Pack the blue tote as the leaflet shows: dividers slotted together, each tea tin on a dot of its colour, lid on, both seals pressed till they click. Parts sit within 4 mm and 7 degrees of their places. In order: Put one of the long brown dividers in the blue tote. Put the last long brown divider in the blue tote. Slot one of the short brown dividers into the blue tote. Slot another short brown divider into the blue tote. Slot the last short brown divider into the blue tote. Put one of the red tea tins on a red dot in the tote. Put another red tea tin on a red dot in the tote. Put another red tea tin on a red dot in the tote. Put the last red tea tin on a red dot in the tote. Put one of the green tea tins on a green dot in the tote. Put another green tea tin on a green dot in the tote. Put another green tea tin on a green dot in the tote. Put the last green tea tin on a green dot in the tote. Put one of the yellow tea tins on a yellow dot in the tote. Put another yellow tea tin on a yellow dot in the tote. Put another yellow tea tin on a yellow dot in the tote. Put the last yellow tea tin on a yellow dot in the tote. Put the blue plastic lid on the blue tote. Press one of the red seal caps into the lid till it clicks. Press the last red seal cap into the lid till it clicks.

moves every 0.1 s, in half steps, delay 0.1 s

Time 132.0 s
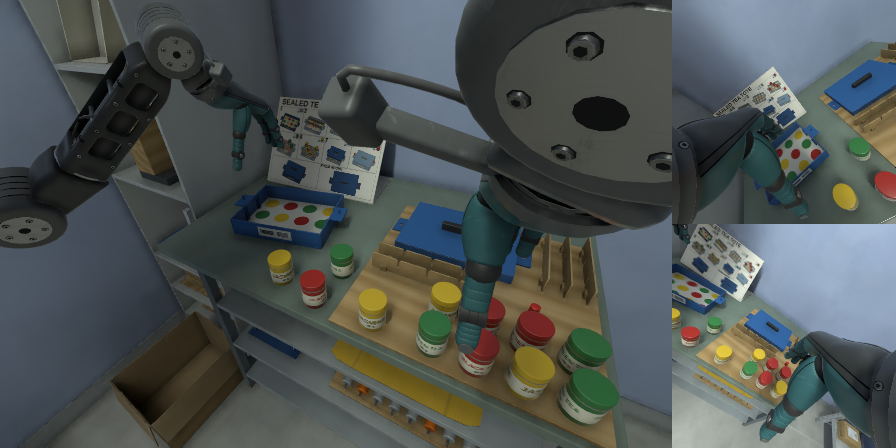C536 R526548296500600500550500587096t515488623i521606624m504606625r487607622e490435218 L458557390500600500450500414096t515512623i521394624m504394625r487393622e373560352

hold
L480508495500506500500e469504514
L448520483500514500500e421508532
L424532478500518500500e395516528
L419536473500520500500
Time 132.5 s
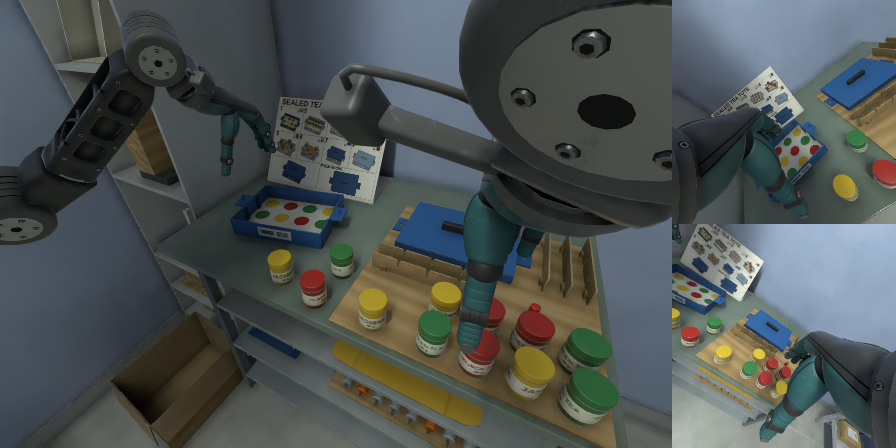C536 R526548296500600500550500587096t515488623i521606624m504606625r487607622e490435218 L449561388500600501443501418096t515512623i521394624m504394625r487393622e359562356

L423534471498522499500
L422534472497522501500
L420534476499522502500
L423532475500522500500
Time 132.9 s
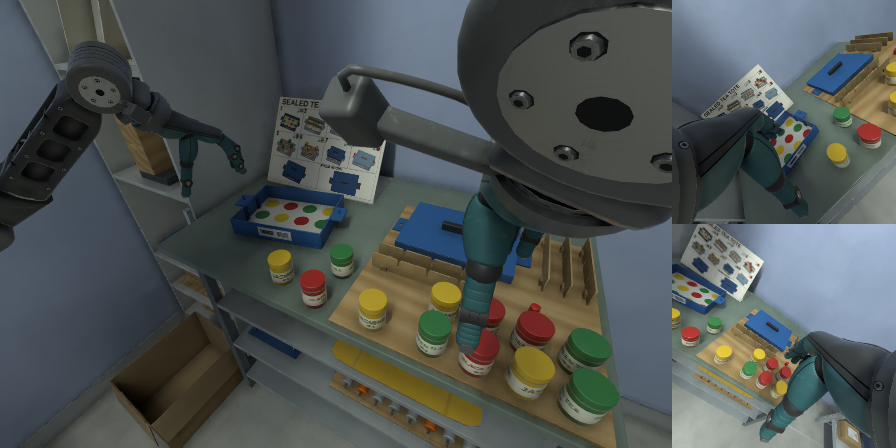C536 R526548296500600500550500587096t515488623i521606624m504606625r487607622e490435218 L432568382500600500430500428096t515512623i521394624m504394625r487393622e338567353

L424532473500520500500
L423532475499520502500
L423532475499520502500
L423532475500520500500
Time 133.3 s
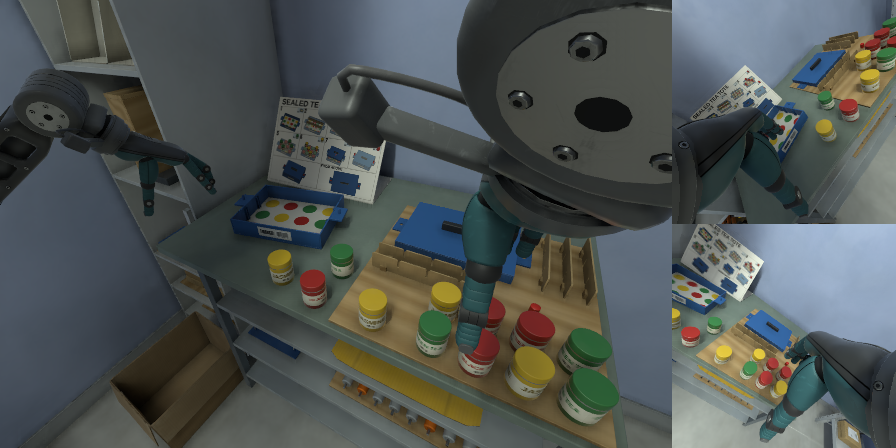C536 R526548296500600500550500587096t515488623i521606624m504606625r487607622e490435218 L416575376500600500420500440096t515512623i521394624m504394625r487393622e316566346

L421532474500522500500
L421534474497522501500
L421534474497520501500
L421534474500520500500
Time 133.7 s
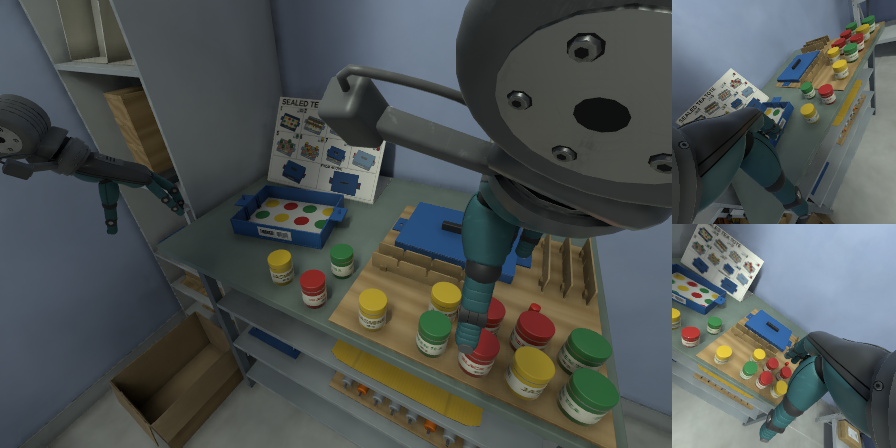C536 R526548296500600500550500587096t515488623i521606624m504606625r487607622e490435218 L399582371500600500412500453096t515512623i521394624m504394625r487393622e292557338

L422532472500520500500
L424532473500522500500e417420456
L426532474500520500500
L426532474499520502500e441430448
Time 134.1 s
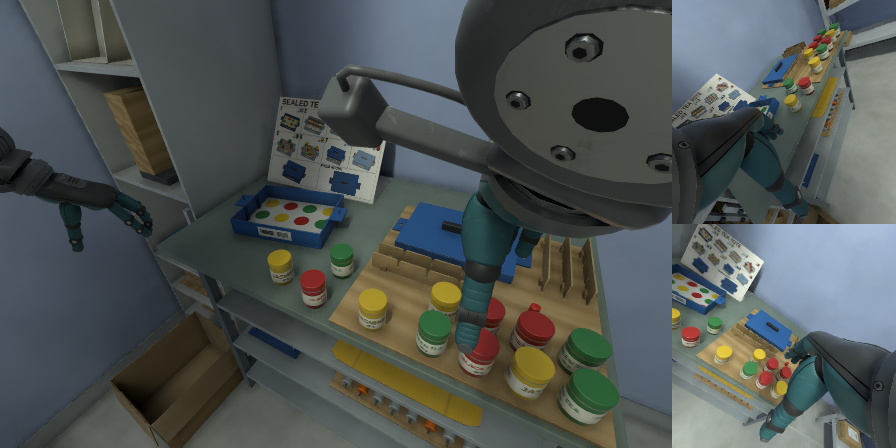C536 R526548296500600500550500587096t515488623i521606624m504606625r487607622e490435218 L382588365501600500405501467096t515512623i521394624m504394625r487393622e274539329

L441526480499516502500
L471514490
hold
hold
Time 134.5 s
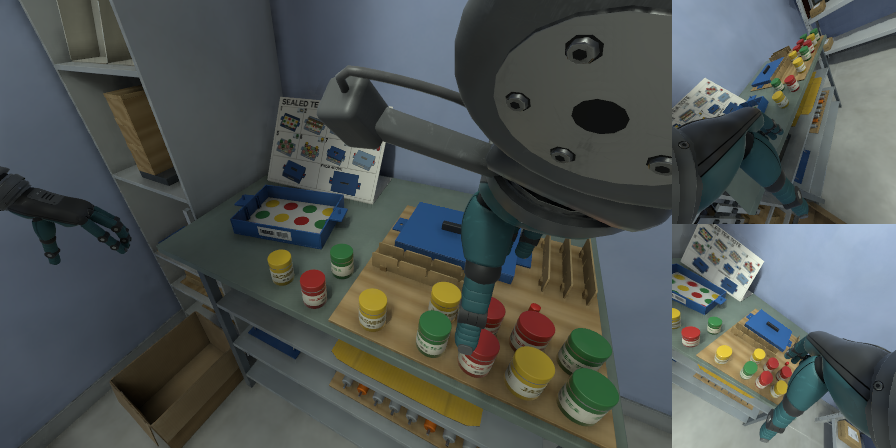C536 R526548296500600500550500587096t515488623i521606624m504606625r487607622e490435218 L375592362500600500403500474096t515512623i521394624m504394625r487393622e269533323

hold
hold
Ri501500500r500492501
Ri502500500m501500500r500462496
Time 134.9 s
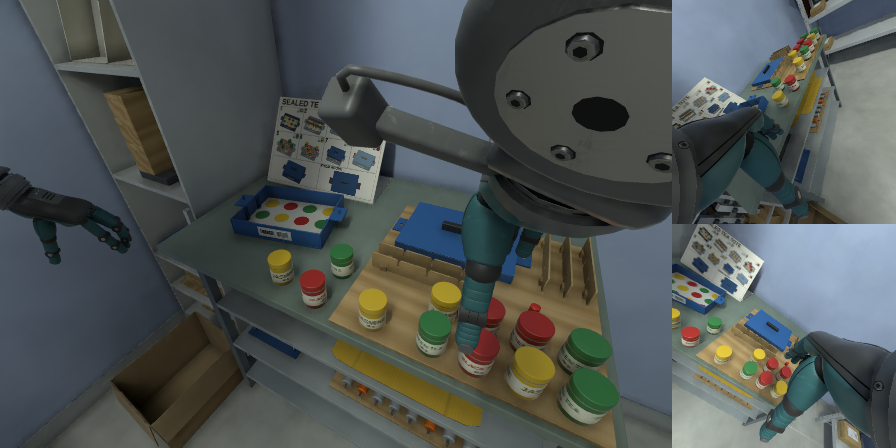C536 R526548296500600500550500587096t515488623i521606624m504606625r487605622e490435218 L375592362500600500403500474096t515512623i521394624m504394625r487393622e269533323

Rm502500500r502437471
Rr502446450
Ri501500500r503472454
Rr501495472
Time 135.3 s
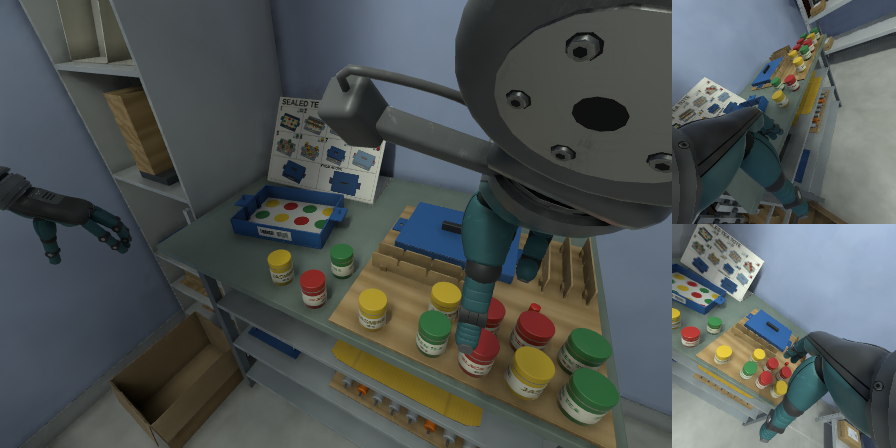C536 R526548296500600500550500587096t515488623i523606624m506606625r490540577e490435218 L375592362500600500403500474096t515512623i521394624m504394625r487393622e269533323

Rr500500490
Rr500501495
R500496500 L500496500
R500484500e499484502 L500484500e499480502
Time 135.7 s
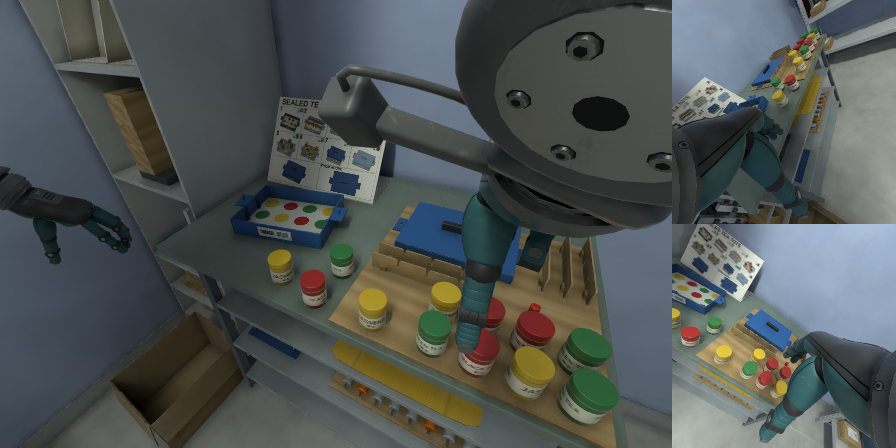C536 R526548296500600500550500587096t515488623i524605624m506606625r490540567e490435218 L375592362500600500403500474096t515512623i521394624m504394625r487393622e269533323

R500468500e503468499 L500468500e499462502
R500454500e497454501 L500454500e499452502
R500446500e491454496 L500446500e498454499
R500450500e494456495 L498450499e498456499
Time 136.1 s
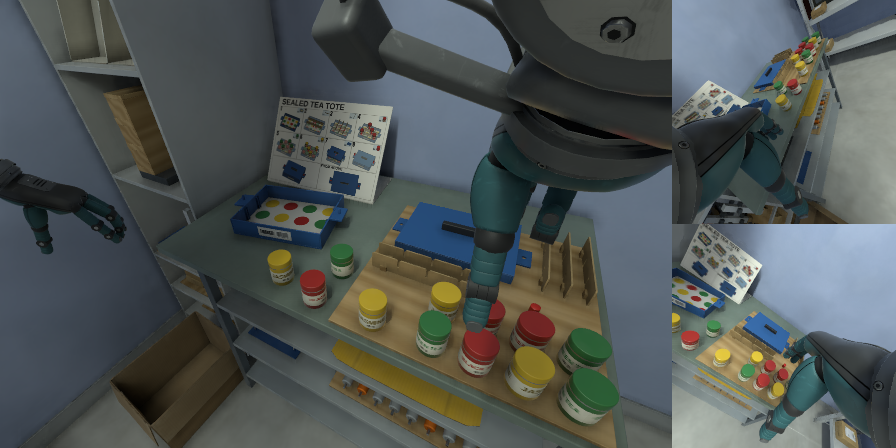C536 R526540295500600500550500587096t515488623i524605624m506606625r490540566e489428218 L375584362500600500403500474096t515512623i521394624m504394625r487393622e269527323

R500456500e499460497 L500456500e498458499
R500460500e502460501 L500460500e500460500
R500462500e503460504 L500464500e500460500
R500474500e513468500 L500474500e501462498
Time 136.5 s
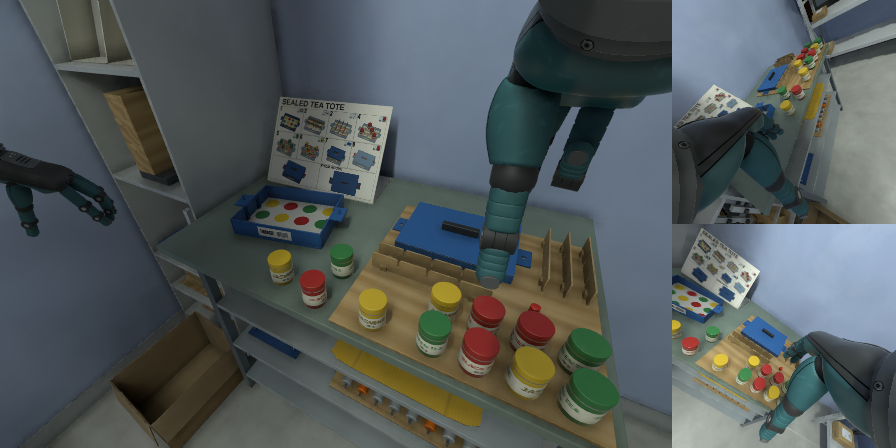C536 R526530296500600500550500587096t515488623i524605624m506606625r490540566e488416218 L375573362500600500403500474096t515512623i521394624m504394625r487393622e269515323

R500488500
hold
R500500500
hold
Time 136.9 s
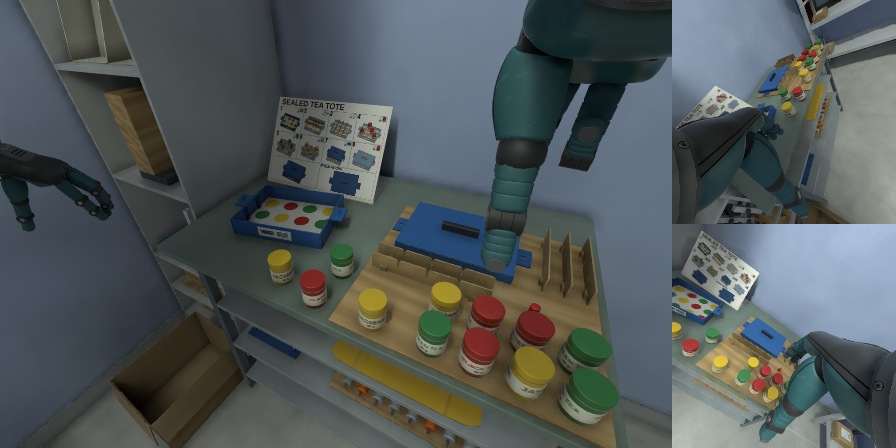C536 R526528296500600500550500587096t515488623i524605624m506606625r490540566e490415218 L375572362500600500403500474096t515512623i521394624m504394625r487393622e269513323

hold
B501500500
B507500500
B517500500
B529500500
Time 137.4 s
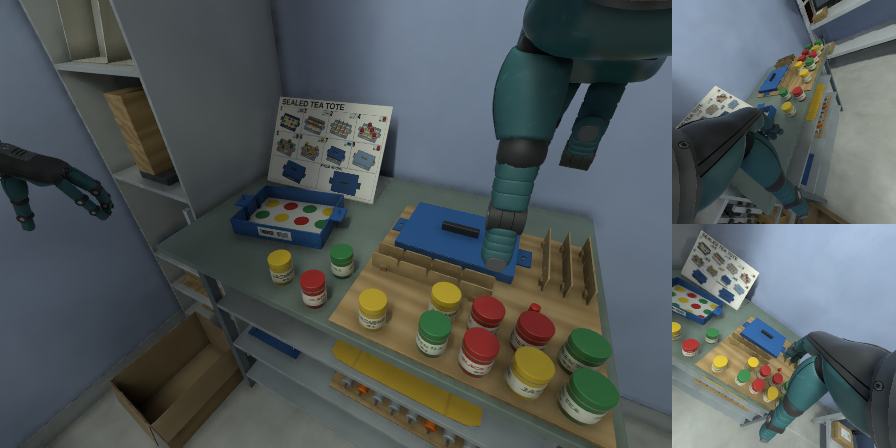C536 R527529297500600500550500587096t515488623i524605624m506606625r490540566e491415221 L375572363500600500403500474096t515512623i521394624m504394625r487393622e270513326

B541500500
B550500500
B557500500
B562500500
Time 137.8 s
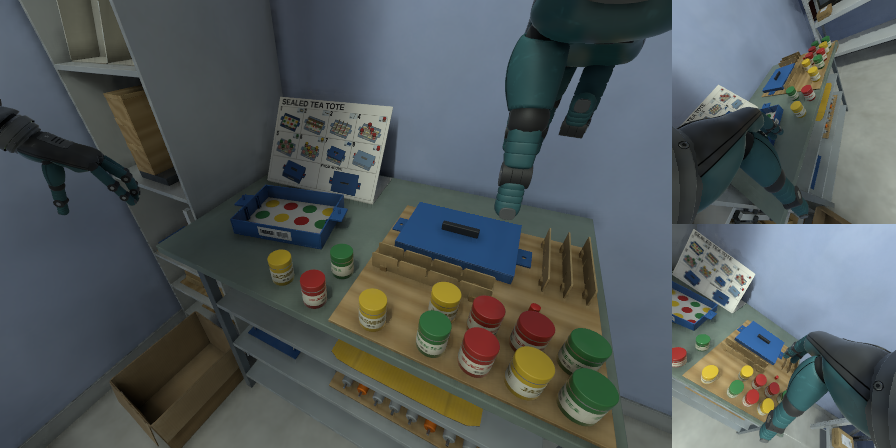C536 R536528313500600500550500587096t515488623i524605624m506606625r490540566e501415238 L385572380500600500403500474096t515512623i521394624m504394625r487393622e281513343

B566500500
B567500500
B565500500
B561500500
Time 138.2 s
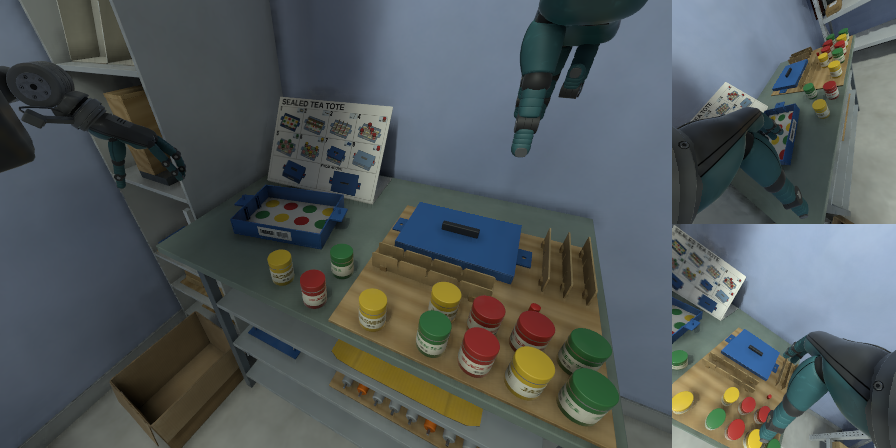C536 R551528338500600500550500587096t515488623i524605624m506606625r490540566e516415263 L399572404500600500403500474096t515512623i521394624m504394625r487393622e295513368

B555500500
B547500500
B538500500
B527500500
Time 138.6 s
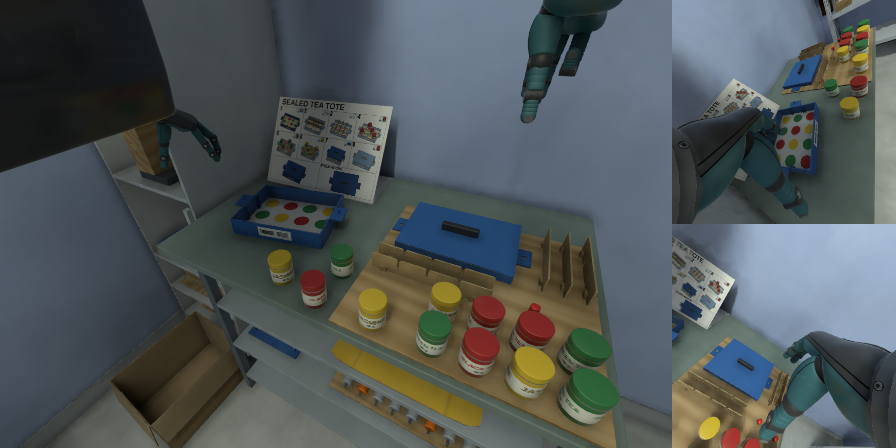C536 R562528357500600500550500587096t515488623i524605624m506606625r490540566e526414281 L411572424500600500403500474096t515512623i521394624m504394625r487393622e305513386

B516500500
B505500503
B500500514
B499500532
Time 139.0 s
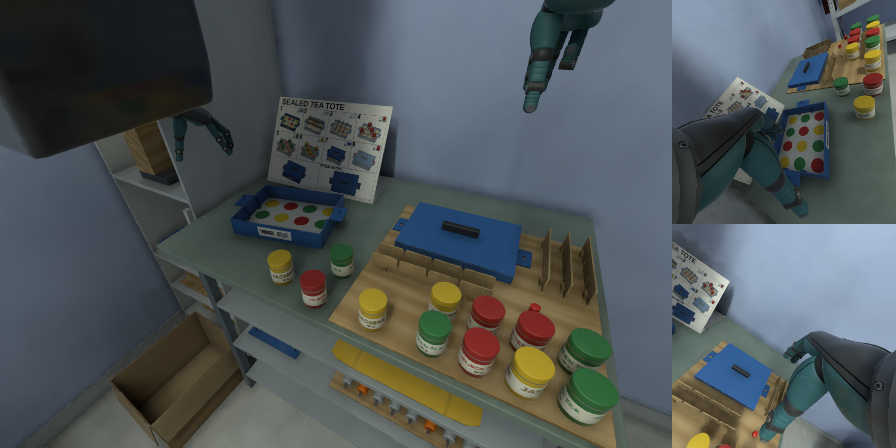C536 R565528363500600500549500587096t515488623i524605624m506606625r490540566e529414286 L413572429500600500404500474096t515512623i521394624m504394625r487393622e307513388

B500500549
B500500559
B500500561
B501500555
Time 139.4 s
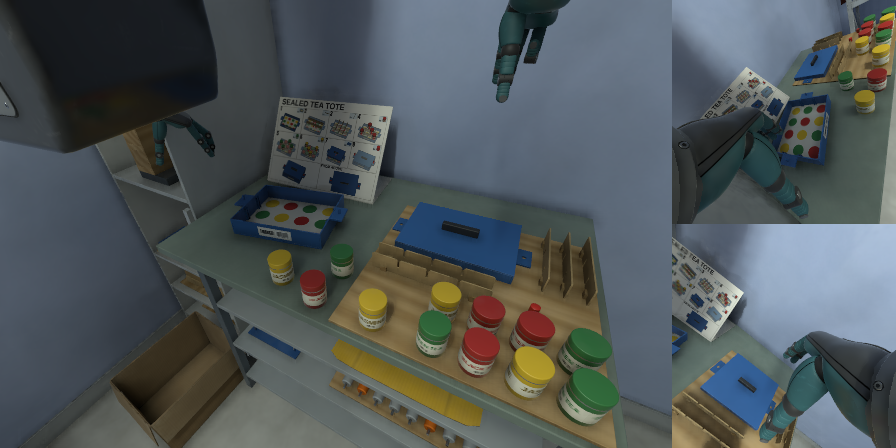C536 R558528382500600500536500593096t515488623i524605624m506606625r490540566e535414303 L399572425500600500409500460096t515512623i521394624m504394625r487393622e299513367

B501500543
B500500526
hold
hold
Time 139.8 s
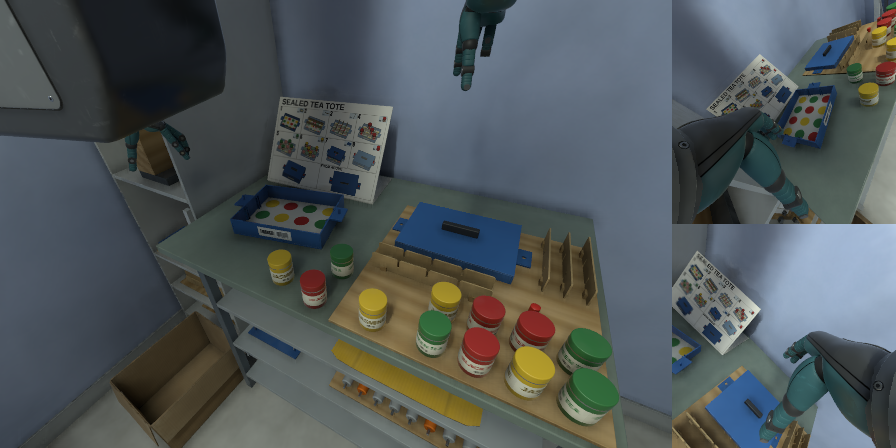C536 R552528397500600500526501597096t515488623i524605624m506606625r490540566e537414312 L388572421500600500414500450096t515512623i521394624m504394625r487393622e296513356

hold
hold
hold
R497534492500504500500t500503501i500496501m500499500
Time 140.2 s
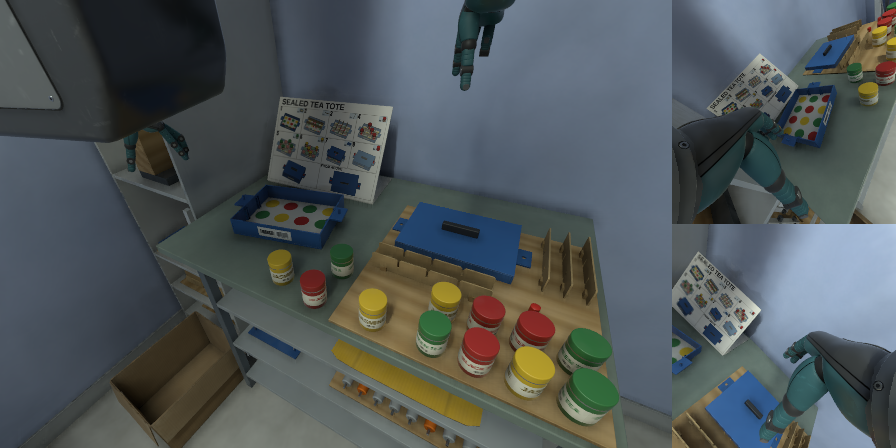C536 R552528396500600500526500597096t515488623i524605624m506606625r490540566e537414312 L389572421500600500413500450096t515512623i521394624m504394625r487393622e297513356

R494568486500506500500t500511503i500491503m500494501r500500498
R488582483500508500500t500505501i500493501m500495500r500500501
R489582486500508500500t500505501i500495500m500490500r500500501
R490582488500508500500t500502499i500494499m500491499r500500501
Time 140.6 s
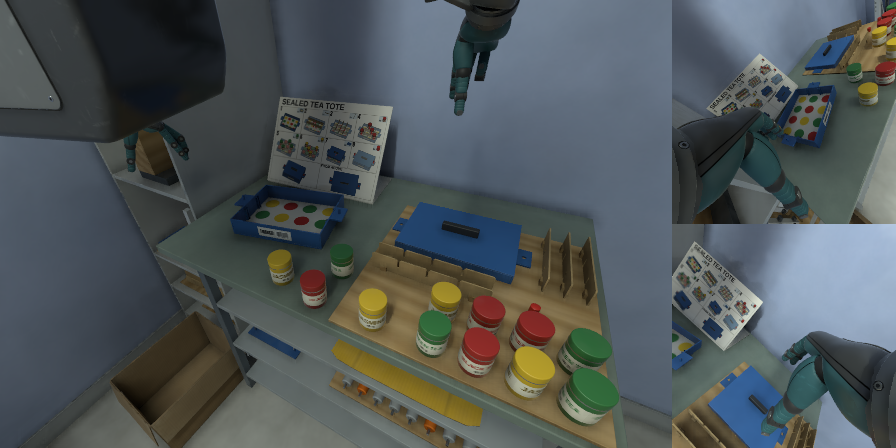C536 R551542393500600500530500595089t515495625i524597627m506601626r490540566e556437301 L389572421500600500413500450096t515512623i521394624m504394625r487393622e297513356

R491580487500508500500t500508500i500497498m500491500
R489580486500508500500t500509500
R492582485499508497500t500508500i500494499m500495500
R492582485499508497500t500504500i500497500m500495500
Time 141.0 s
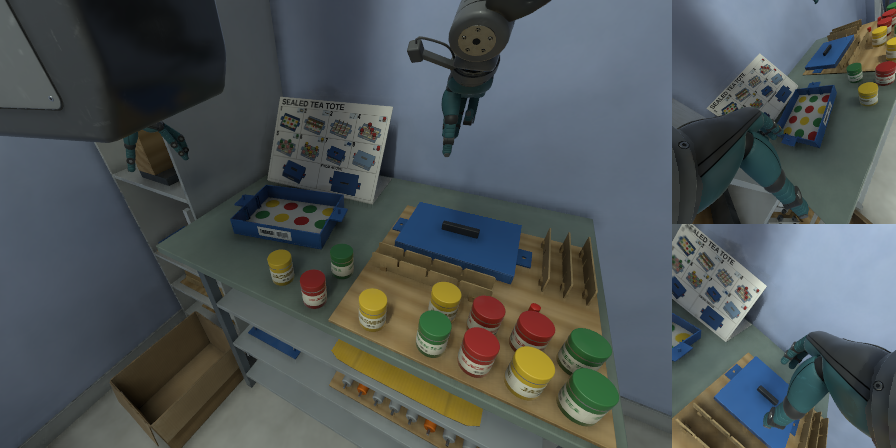C536 R549559391499600500536500593074t515503625i523592626m506591625r490540566e565456301 L389572421500600500413500450096t515512623i521394624m504394625r487393622e297513356

R490580484500508500500t500507500i500491500m500490500
R490580484500508500500t500505500i500498500m500497500r500500499
R490580484500508500500t501516499i500493500m500493499r500500497
R492582485500508500500t500506500m501495500r500500501
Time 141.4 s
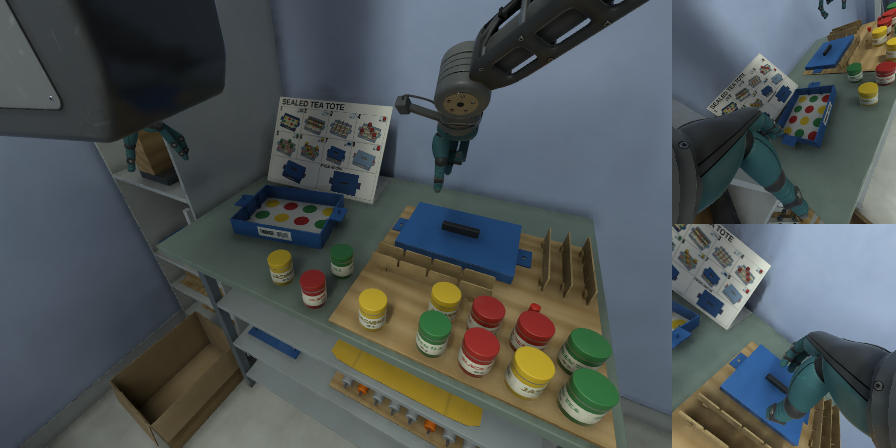C536 R547577387500600500541500591059t515510625i523584626m506584625r490540566e569471304 L389572421500600500413500450096t515512623i521394624m504394625r487393622e297513356

R492582485500508500500t500510500i500489500m501489500r500500501
R492580485500508500500t499502500i500489500m500490501
R492580485500508500500t500508500i500488500m500491500
R492580485500508500500t500506499i500497499m500497499
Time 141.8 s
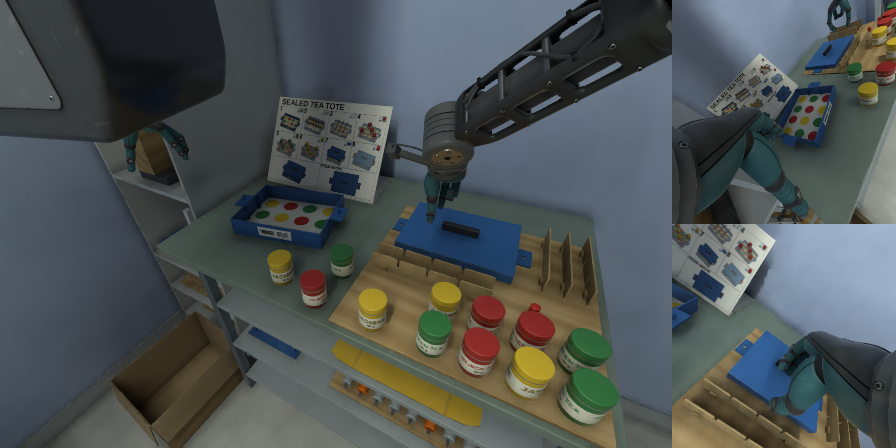C536 R545594384500600500547500588038t515520625i523573626m506572626r490540566e570485308 L389572421500600500413500450096t515512623i521394624m504394625r487393622e297513356

R492578485500506500500t501519496i499492498m500492497r500500497
R494568490500504500500t500504500i500497500m500496500r500499500
R497552496t500507498i500494499m500496499r500500499
R500534500t499494502i501501501m500501502r500500502
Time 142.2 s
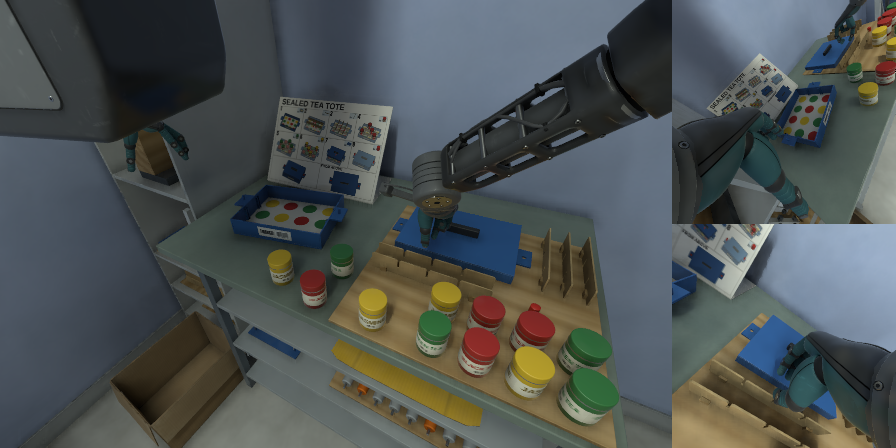C536 R544610382499600500550500586019t516532623i523566625m506566624r490540565e569497310 L389572421500600500413500450096t515512623i521394624m504394625r487393622e297513356

R503522499m500501501
R501512498
hold
hold
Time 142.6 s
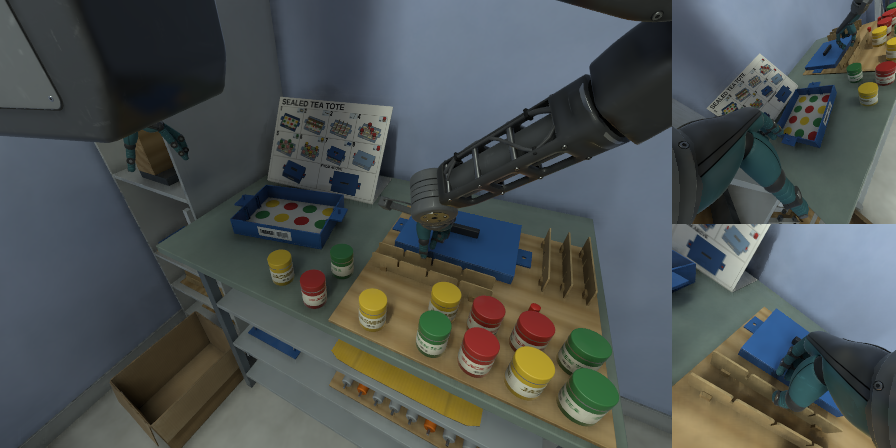C536 R544614381499600500550500587024t515527625i524566625m506567625r490540566e569499311 L389572421500600500413500450096t515512623i521394624m504394625r487393622e297513356

hold
R499512502t500501500i500499500m500499500
R501526503t500502500
R500530500t501507498i500497499m500497499r500500499
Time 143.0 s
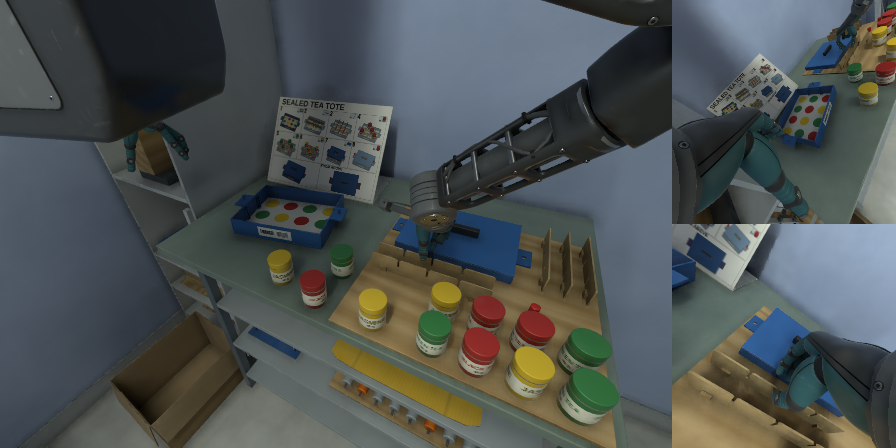C536 R544617382499600500550500587023t515528625i524566626m506566625r490540566e569501311 L389572421500600500413500450096t515512623i521394624m504394625r487393622e297513356

R501526498t500501500i500499500m500499500r500500499
R500520500t500505499i500497499m500498499
R499514502t501509498i499495499m500496499r500500497
Rt501515495i499492498m499493497
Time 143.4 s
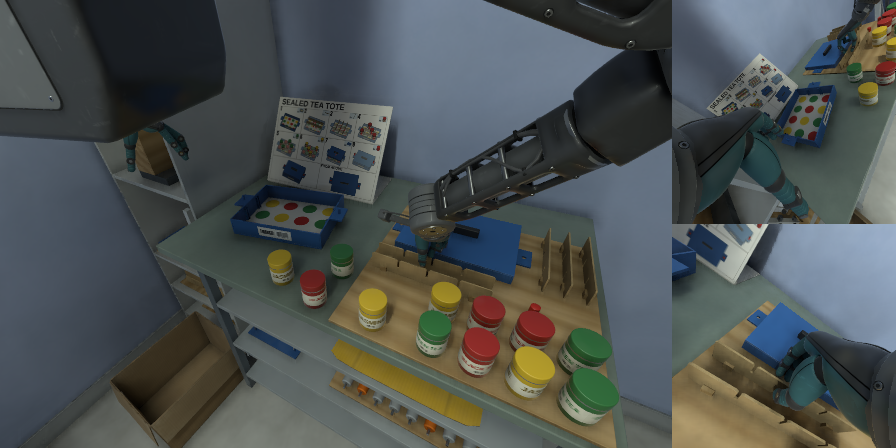C536 R544621382499600500550500587014t515534623i524562625m506563624r490540565e568505312 L389572421500600500413500450096t515512623i521394624m504394625r487393622e297513356

R500502500t500499500i500501500m500500501r500500501
Rt499496502i501499501m500498501
R502500501t499490503m500499502
Ri500498501m500496501
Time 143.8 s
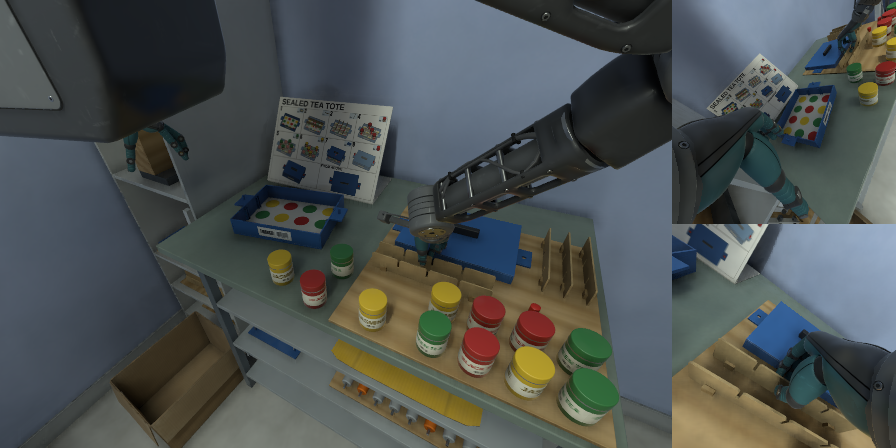C536 R544622382499600500550500587011t515534624i524560625m506560625r490540566e568505312 L389572421500600500413500450096t515512623i521394624m504394625r487393622e297513356

Ri500496500m500496500
Ri500496500m500495500
Ri500495500m500495500
Ri500495500m500495500
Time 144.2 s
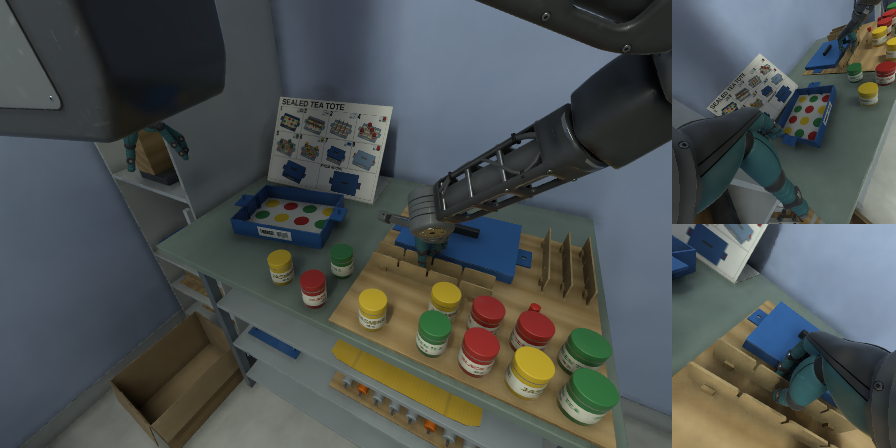C536 R544622382499600500550500587010t515530624i524556625m506554625r490540566e568505312 L389572421500600500413500450096t515512623i521394624m504394625r487393622e297513356

Ri500495500m500496500
Rt501505499i499499499m500499499
Rt501513497i498496498m500496497r500500498
Rt500505500i500499500m500499500r500500501
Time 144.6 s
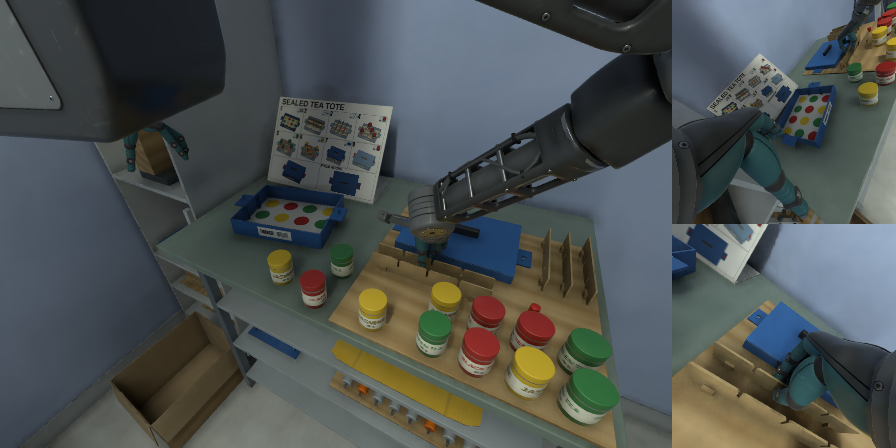C536 R544622382499600500550500587002t515535624i523551624m506551624r490540565e568505312 L389572421500600500413500450096t515512623i521394624m504394625r487393622e297513356

Rt500499501i501501501m500501501r500500501
Rt500505498i500498499m499496498r500500499
Rt502514495i498494497m499492496r500500497
Rt502519492i498492496m499491494
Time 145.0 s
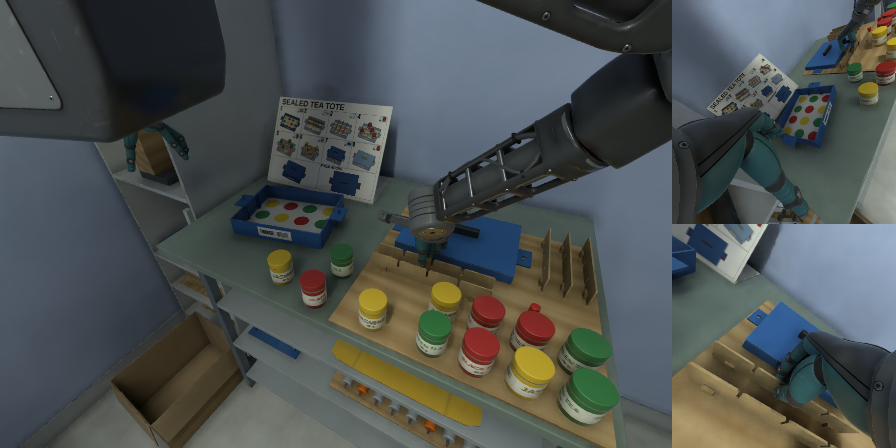C536 R544622382499600500550500587000t515536623i523551624m506550625r490540564e568505312 L389572421500600500413500450096t515512623i521394624m504394625r487393622e297513356

Rr500500497
Ri498492497m500490495r500500497
Rt502517494
Rr500500497
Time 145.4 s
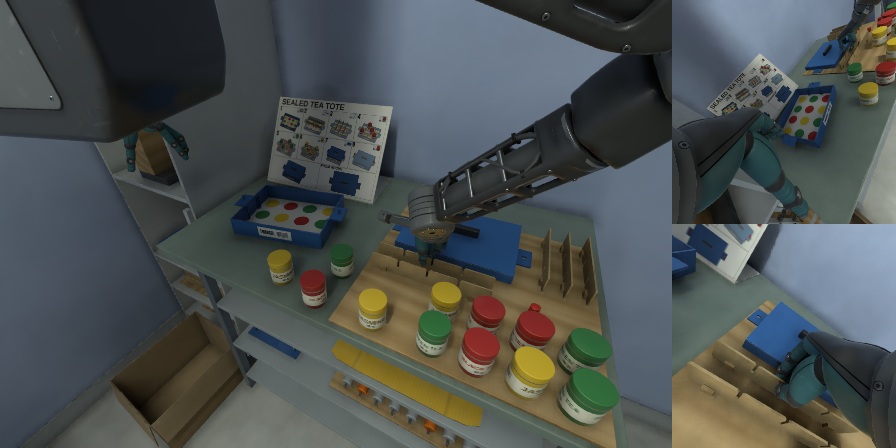C536 R544622382500600500550500587000t516537623i523550625m508550624r490540561e568505312 L389572421500600500413500450096t515512623i521394624m504394625r487393622e297513356

R498498499
R498486499r500501497
R500472500
R500454500
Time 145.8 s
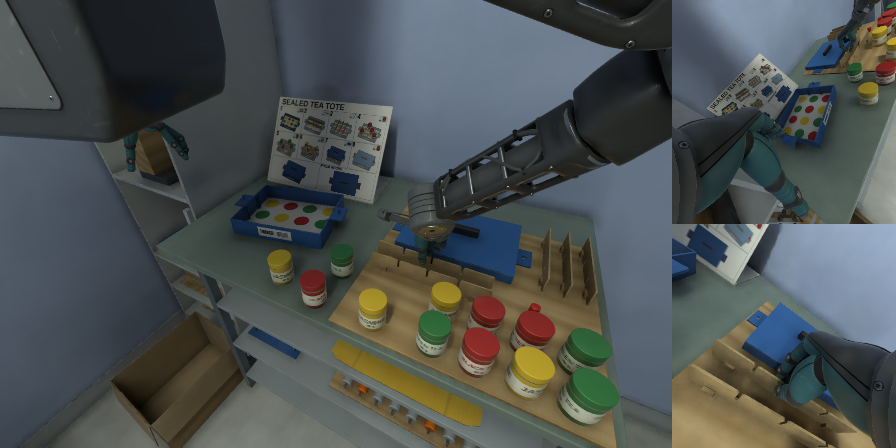C536 R544619382499600500550500586000t516537623i523550625m508550625r490541558e568503312 L389572421500600500413500450096t515512623i521394624m504394625r487393622e297513356

R500440500i498493497r500501499
R495434506
R486436515
R463458529500498500500r500501499
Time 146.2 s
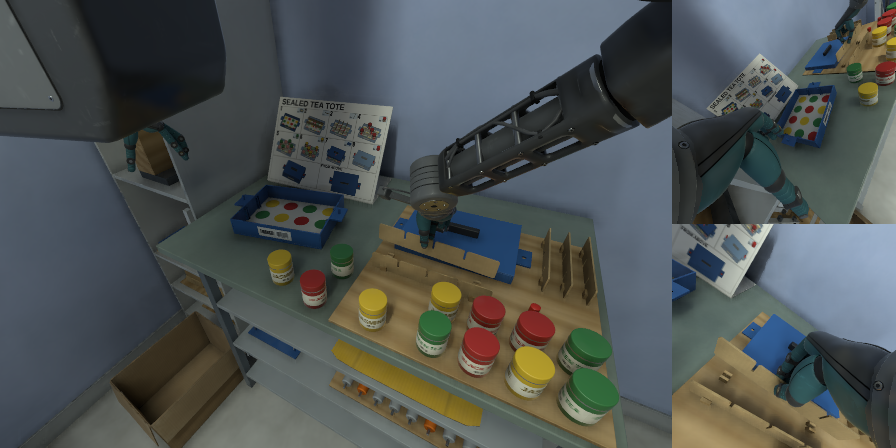C536 R542605383500600500550500586000t516537623i523550625m508549624r490542557e570494310 L389572421500600500413500450096t515512623i521394624m504394625r487393622e297513356

R446484542500496500500
R437498551500494500500
R437502551
R438500549500496500500
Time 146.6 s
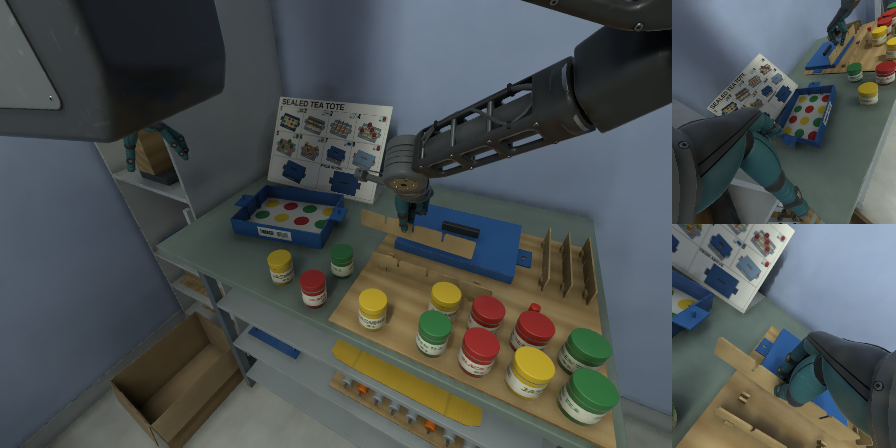C536 R530604393500600500548500588000t516537623i523550625m508549624r490543556e568504314 L389572421500600500413500450096t515512623i521394624m504394625r487393622e297513356

R438498549500496500500
R438500549500496500500
R438502549500496500500
R438500549500494500500i499493497m497490494e475552546
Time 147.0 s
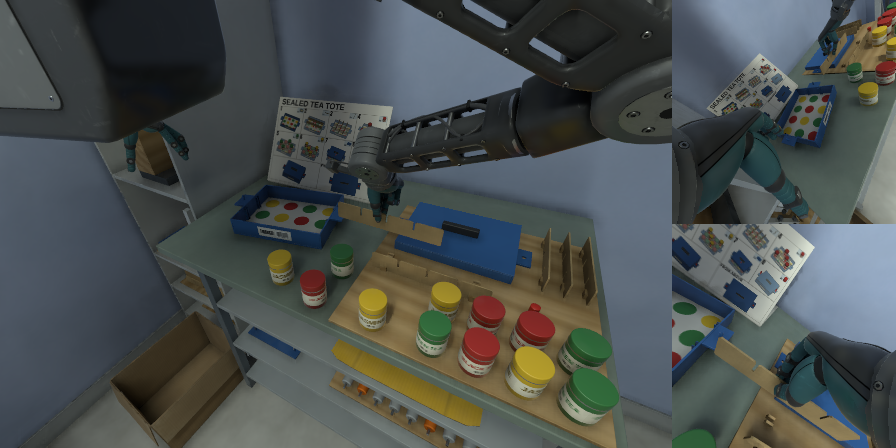C536 R517604403500600500545500589000t516537623i523550625m508549624r490543556e564517322 L389572421500600500413500450096t515512623i521394624m504394625r487393622e297513356

R438498549
R439498550500496500500
R438498548500496500500i498494497
R440498548501496498500
